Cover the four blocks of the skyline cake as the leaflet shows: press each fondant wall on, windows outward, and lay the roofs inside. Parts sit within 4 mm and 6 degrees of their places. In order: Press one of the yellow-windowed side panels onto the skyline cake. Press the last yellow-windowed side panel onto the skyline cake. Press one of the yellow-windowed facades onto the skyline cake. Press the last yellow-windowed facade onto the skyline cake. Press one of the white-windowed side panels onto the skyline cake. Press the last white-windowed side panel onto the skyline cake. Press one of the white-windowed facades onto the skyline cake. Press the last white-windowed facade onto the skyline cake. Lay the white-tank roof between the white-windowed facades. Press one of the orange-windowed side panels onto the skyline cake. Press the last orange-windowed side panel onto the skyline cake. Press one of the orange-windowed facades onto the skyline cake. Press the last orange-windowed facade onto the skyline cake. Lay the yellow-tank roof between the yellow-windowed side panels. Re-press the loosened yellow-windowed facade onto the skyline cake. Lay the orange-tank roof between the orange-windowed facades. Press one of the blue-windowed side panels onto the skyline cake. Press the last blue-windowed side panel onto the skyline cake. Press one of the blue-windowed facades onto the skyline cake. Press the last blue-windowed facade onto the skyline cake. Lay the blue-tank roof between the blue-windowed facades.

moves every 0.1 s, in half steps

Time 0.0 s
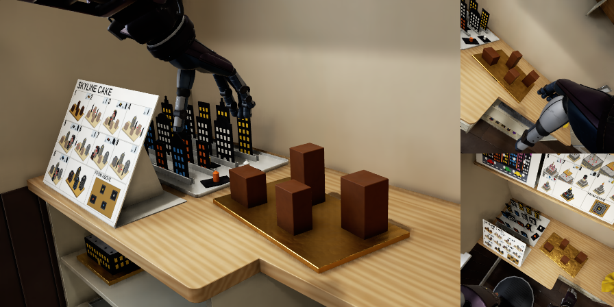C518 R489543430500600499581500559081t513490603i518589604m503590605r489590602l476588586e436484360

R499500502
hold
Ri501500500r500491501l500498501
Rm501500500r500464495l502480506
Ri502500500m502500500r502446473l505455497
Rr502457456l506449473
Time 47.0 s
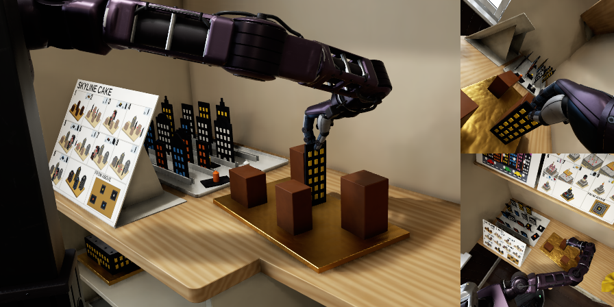C518 R538582511487597523445474579001t513532605i520546605m506545605r492535549l482534545e507523452

R496494500
R496492500
R496492500
R498498500
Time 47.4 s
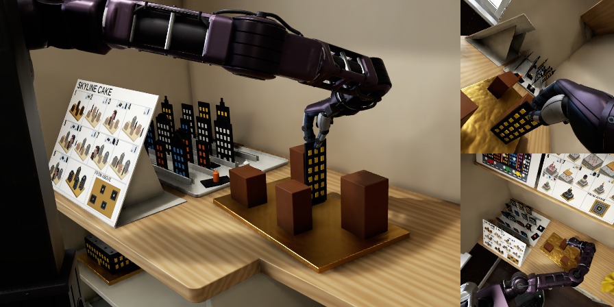C518 R538580511488597523445474579001t513532605i520546605m506545605r492535549l482534545e507522451

R498502502
R496504502
R496504502
hold
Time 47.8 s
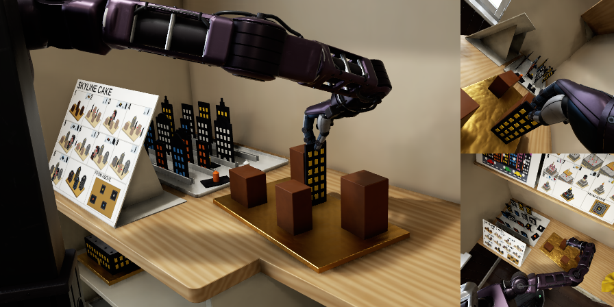C518 R538582511488597523445474579001t513532605i520546605m506545605r492535549l482534545e507523451

hold
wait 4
R496498503
R495498507
R493498507
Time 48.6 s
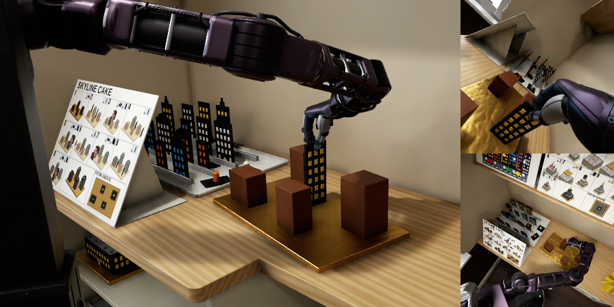C518 R538582511488597523445474579001t513532605i520546605m506545605r492535549l482534545e507523452

R493498507
R493500505
hold
R493498505
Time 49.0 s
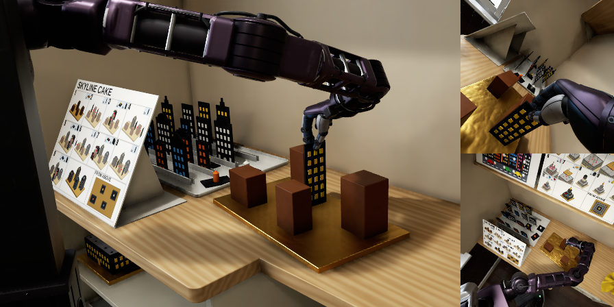C518 R538582512488597523445474579001t513532605i520546605m506544605r492535549l482534545e507523452

R493498507
hold
Rt501510497i500499500
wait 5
Rt501505499m500498500
R496500503t500501500i500501500m500501500
Rt500498500i500502500m500502500
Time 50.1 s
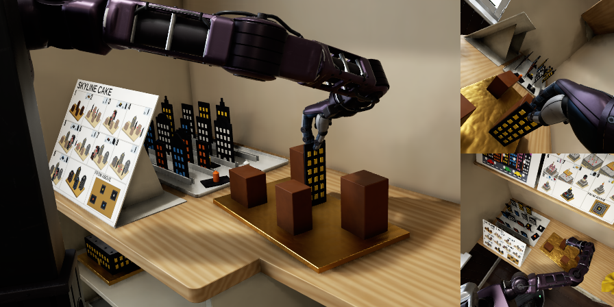C518 R538581512488597523444474579002t513530606i520545605m506544605r492535549l482534545e507523452

R496500502t500497499i500505500m500505499
Rt500496499i500505500m500507500r500500501l500500501
Rr500499504l500499503
Rt500499499
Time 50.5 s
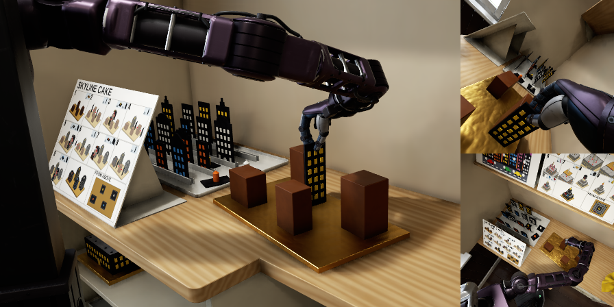C518 R537582512488597523444474579012t513526605i520550605m506550605r492534551l482534546e507523452

Rt500498499i500504500m500504500r500499504l500500502
Rt500499500i500503500r500500502l500500501
Rr500500502l500500501
hold
Rt500497500i500504500m500504500l500500501
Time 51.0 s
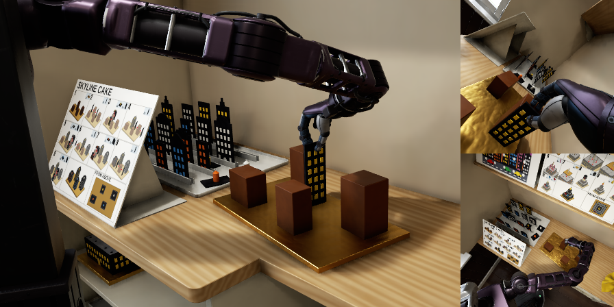C518 R537582512488597523445474579017t513524605i520554605m506554605r492534555l482534549e507523452

Rl501499501
Rt500497500l501499501
hold
hold
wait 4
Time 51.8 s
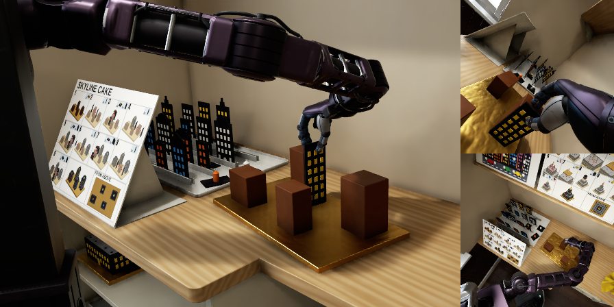C518 R537582512488597523445474579024t513521605i520558605m506558605r492534555l482533550e507523451

R496476502t500501500i500499500m499499500
R496452500e504470486
R496432500500506500500m500499500
R498426500498512500500
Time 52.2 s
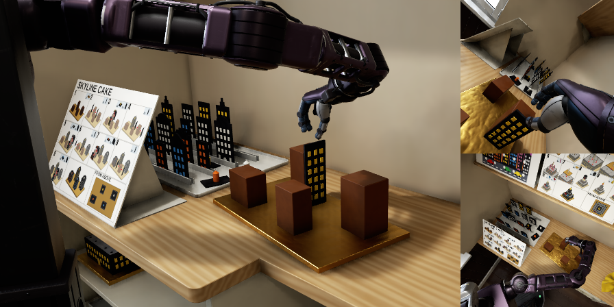C518 R537573512489597523446475581022t513522605i520557605m505557605r492534555l482533550e507518448

R498430502498516500500
R498436502498518498500
R500448502498520498500
R506460501498524500500
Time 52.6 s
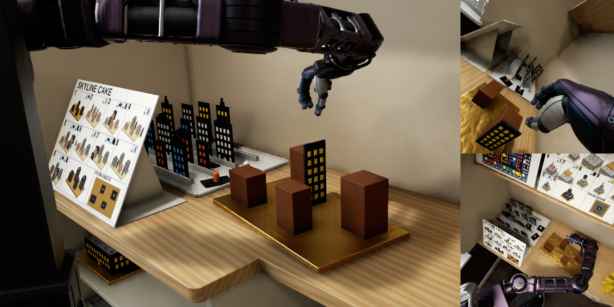C518 R538562512492597523455476586022t513522605i520557605m506557605r492534555l482533550e506512442

R512474501498526500500
R516486500496528500500
R522494499496532500500
R528498499496536500500
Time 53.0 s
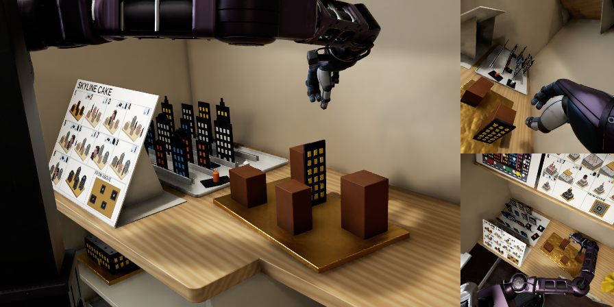C518 R542558512497598521475479594022t513522605i520557605m506557605r492534555l482533550e505508438

R532500500496538500500
R534500500494540499500
R534500498494542499500
R534498500494542499500e500462504
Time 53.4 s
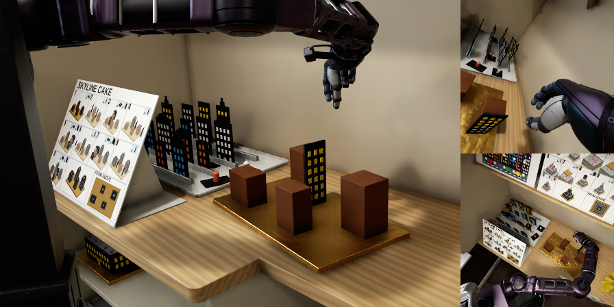C518 R549559511502598518501482598022t513522605i520557605m506557605r492534555l482533550e505505437

R532496498494542499500
R532498498494540499500
R532498498496540500500
R534498498496540502500
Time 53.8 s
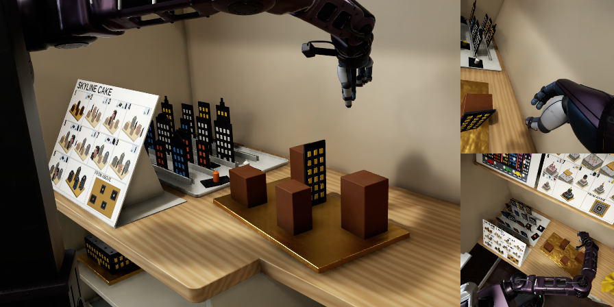C518 R556558511506599513528486595022t513522605i520557605m506557605r492534555l482533550e505497439

R532498498496540502500
R534500498494542501500
R532500500496542502500
R534498502496542502500
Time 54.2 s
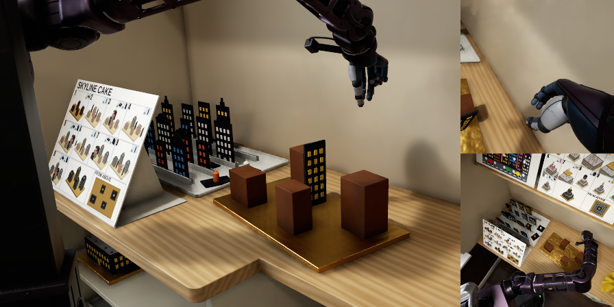C518 R563558510507599508553489584022t513522605i520557605m506557605r492534555l482533550e506488445

R534498500496540503500
R532500498496540503500
R532500498496540503500
R534500500496542503500
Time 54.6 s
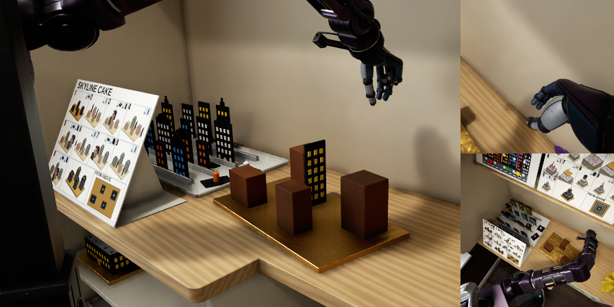C518 R570558510506600503574493567022t513522605i520557605m506557605r492534555l482533550e506481457

R536500500498542504500
R536500498498542504500e505500561
R537498496498540504500e503506557
R535496496498540504500e503510557
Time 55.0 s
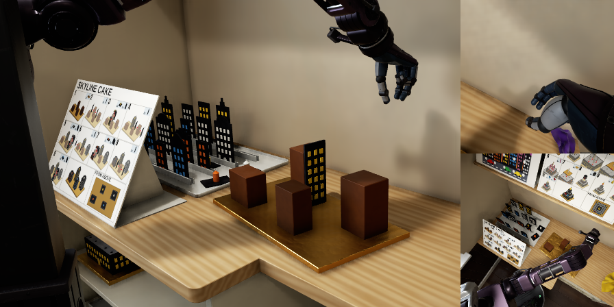C518 R577558510503600501588497547022t513522605i520557605m506557605r492534555l482533550e507479469

R529498497498538504500e502514553
R526498499498536504500e503522543
R522498499500530502500e507526529
R520498498500526502500
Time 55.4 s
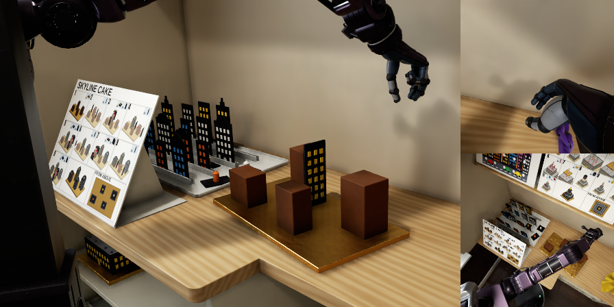C518 R583558510500600499597500523022t513522605i520557605m506557605r492534555l482533550e507482478

hold
hold
hold
hold
R498498500
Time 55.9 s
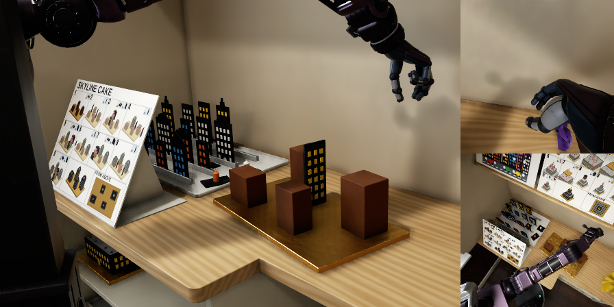C518 R584558509500600499598500519022t513522605i520557605m506557605r492534555l482533550e507484479

B502501502
B510504510
B520509520
B531514530
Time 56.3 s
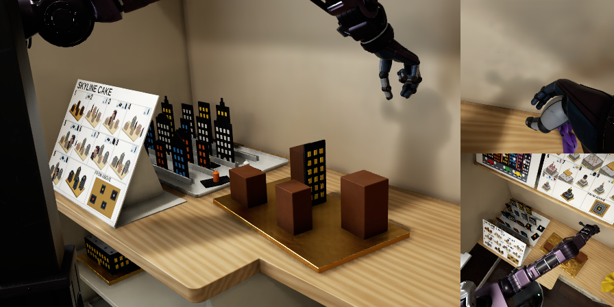C518 R581558517500600500598501522022t513522605i520557605m506557605r492534555l482533550e504484486

B540519539
B547523547
B553526554
B558528559
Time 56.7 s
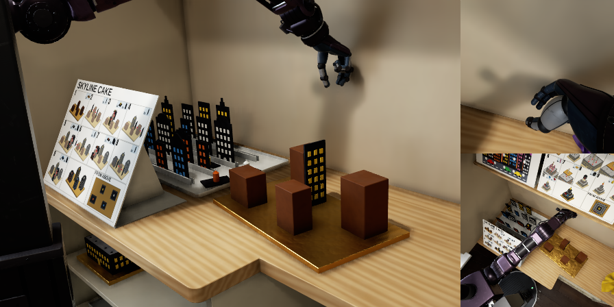C518 R551558565500600499593500537022t513522605i520557605m506557605r492534555l482533550e484483517

B559529560
B561531561
B559529559
B555527556
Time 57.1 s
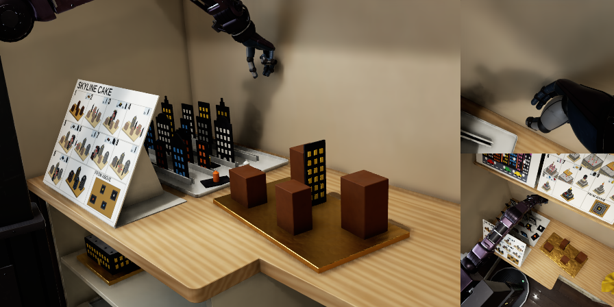C518 R515558608500600499586500551022t513522605i520557605m506556605r492534555l482533550e453483554

B550525551
B543521543
B536517535
B525511525
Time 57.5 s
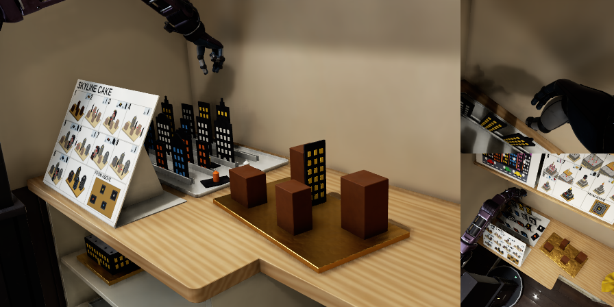C518 R477558641501600499578500562022t513522605i520557605m506557605r492534555l482533550e426484577

B515507515
hold
hold
hold
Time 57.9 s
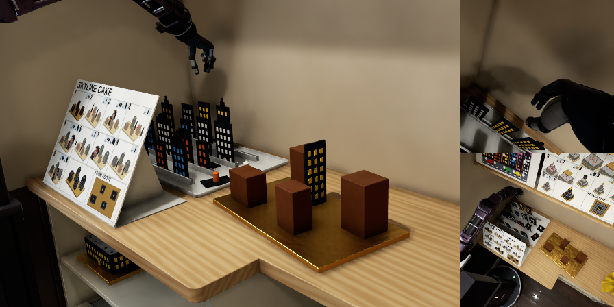C518 R473558644500600499577500564022t513522605i520557605m506557605r492534555l482533550e420484581

hold
hold
hold
hold
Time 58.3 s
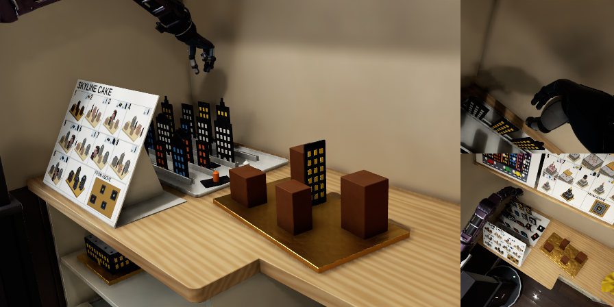C518 R473558644500600499577500564022t513522605i520557605m506557605r492534555l482533550e420484581

hold
hold
hold
R494524498
R492552497
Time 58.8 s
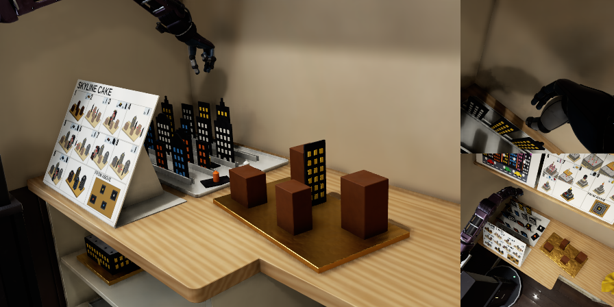C518 R473559644500600499577500564022t513522605i520557605m506557605r492534555l482533550e420484581

R492580497
R491588499501498498500
R492586497
R494572498
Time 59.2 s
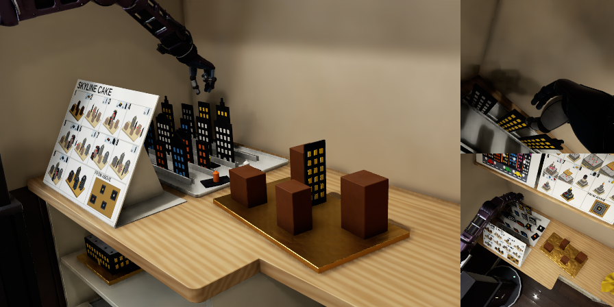C518 R472575644501600499577500564022t513522605i520557605m506557605r492534555l482533550e420495584

R495554497
R495538497
R495520497
hold
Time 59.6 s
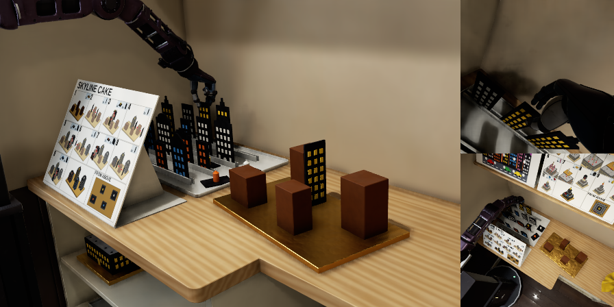C518 R472584644501600499577500564022t513522605i520557605m506557605r492534555l482533550e420502585

hold
hold
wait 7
Rt500505500i500496500m500496500
hold
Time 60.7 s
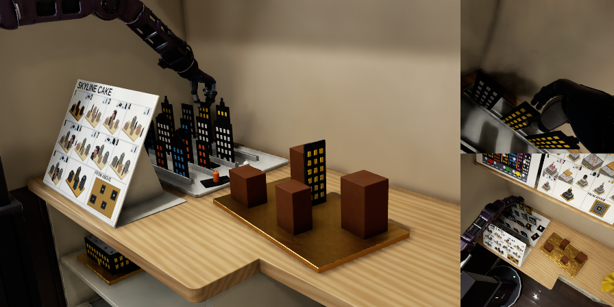C518 R472584644501600500577500564018t513524605i520555605m506555605r492534555l482533550e420502585

Rt500505500i500496500m500495500
Rt500505500i500496500m500495500
Rt500505500i500496500m500495500
Rt500505500i500495500m500495500
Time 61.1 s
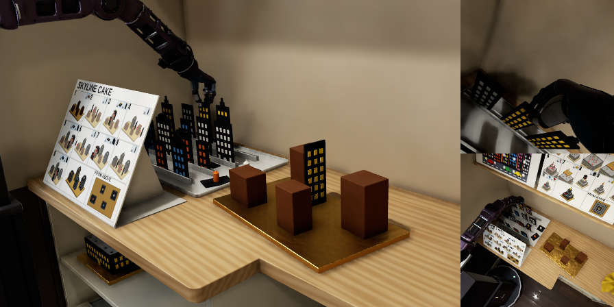C518 R472584644501600500577500564006t513530605i520550605m506549605r492534555l482533550e420502585

Rt500505500i500495500m500495500
Rt500505500i500495500m500495500
Rt500501500i500495500m499500500
Rt500504498i499499499m500498499
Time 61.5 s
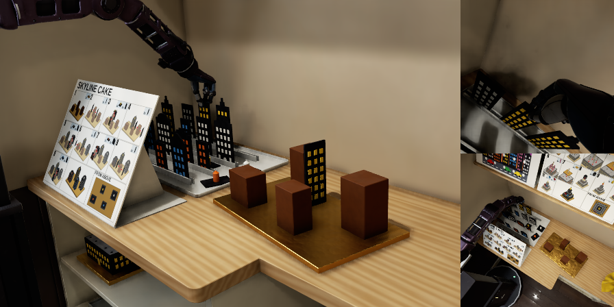C518 R472584644501600500577500564002t513532606i521545606m505546606r492534555l482533550e420502585

Rt501509497i499498499m499497498r500500499l500500499
Rr500500497l500500498
hold
Rt500507498i499497499l501500498
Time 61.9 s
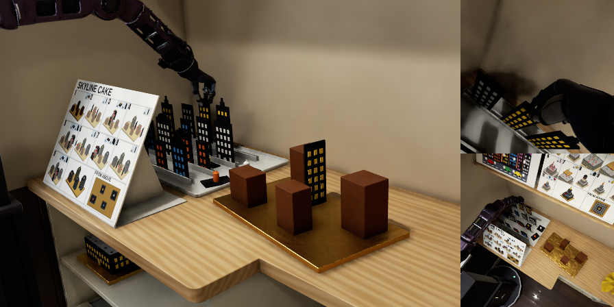C518 R472584644501600500577500564000t513533605i520547606m505546605r492534553l482533548e420502585

Rr500500498l501500498
hold
hold
R495476497
R495452497500502500500r500501499l500501499
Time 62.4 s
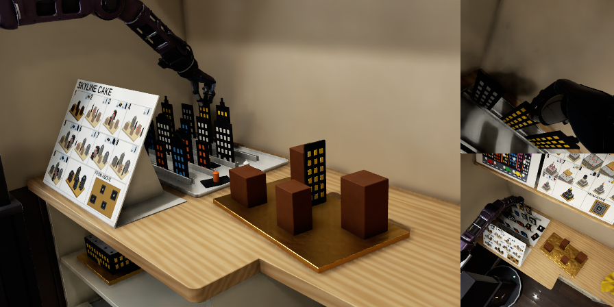C518 R471583644501600499577500564000t512533605i520546606m505546605r492533551l483533546e420501585

R497432498500506500500
R497430498500512500500
R497426498501520498500
R494418501503530495500
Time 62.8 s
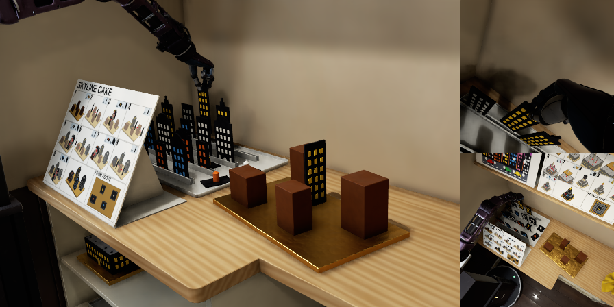C518 R472570643501600500581499558000t512533605i520546606m505546605r492534550l482534545e419490585

R494412501502536494500r499501499e453438525
R493406500502540494500
R493410500502540494500
R496416499502536494500
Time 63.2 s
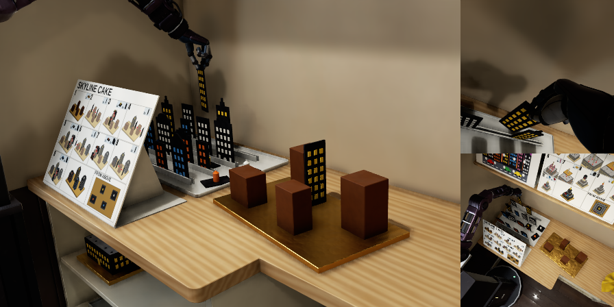C518 R471553644505600501593495536000t512533605i520546606m505546605r491535550l482534545e409477589

R499432494501530496500
R502446487501528496500
R505460479501524496500
R508468471501524496500
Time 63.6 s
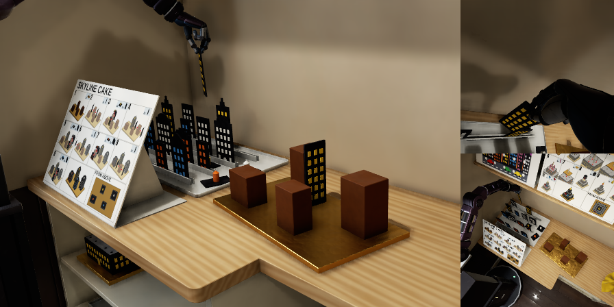C518 R472542642509600501598492517000t512533605i520546606m505546605r491535550l482534545e405472590

R511478461501524496500
R513486450501526496500
R520494431499528494500
R527496414499534494500
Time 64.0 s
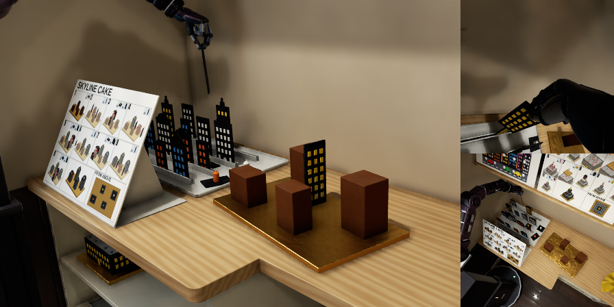C518 R475539635511599500599489503000t512533605i520546606m505546605r491535550l482534545e403469590

R534500401497538493500
R534500397497542493500
R534500394497542493500
R532498393497542493500
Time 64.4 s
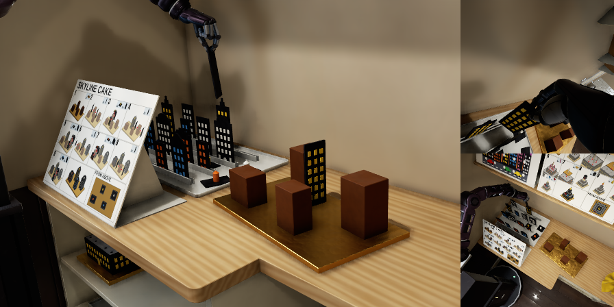C518 R483540614515599495595485474000t512533605i520546606m505546605r491535550l482534545e403468589

R532498393497542493500e524504483
R532500393496542492500e530510482
R533500391496542492500
R534500394495542494500
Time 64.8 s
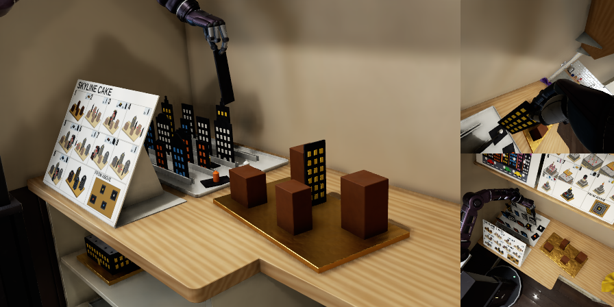C518 R489540596517598490586481452000t512533605i520546606m505546605r491535550l482534545e407468586

R531498402495540494500t500506498i499496499e539522476
R527498411493536495500e537522475
R523498423496532495500e537520472
R519498435496526495500e532520476
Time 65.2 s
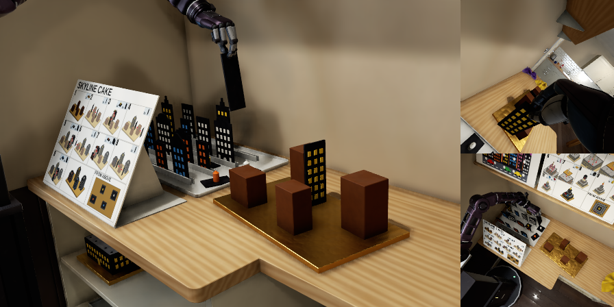C518 R497540576516597482568476431000t512533605i519546606m505546605r491535550l482534545e414471581

R509498460497516498500
hold
hold
R496498502
